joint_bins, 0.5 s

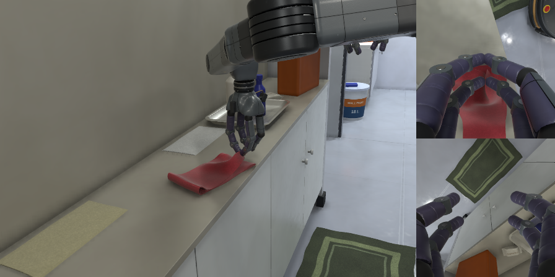R joints 95 30 -83 97 96 -99 -23, 644 -39 1124, 0 0 -100, 0 100 0, 79, tips 22 -49 176, 22 49 176, -22 49 176, -22 -49 176. L joints 55 88 -71 96 -93 74 -149, 511 487 891, 1 0 -100, -93 -37 -1, 0, tips 22 4 177, 22 -9 177, -22 -9 178, -22 9 178. Torso joints 676. Camera -434 884 1320, 89 -26 -36, -31 -95 -7

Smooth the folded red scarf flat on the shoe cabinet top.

128 128 128 128 128 128 128 135 128 128 128 128 128 128 128 128 128 128 128 128 130 133 131 135 130 133 130 0 128 128 128 128 128 128 128 128 128 128 128 128 128
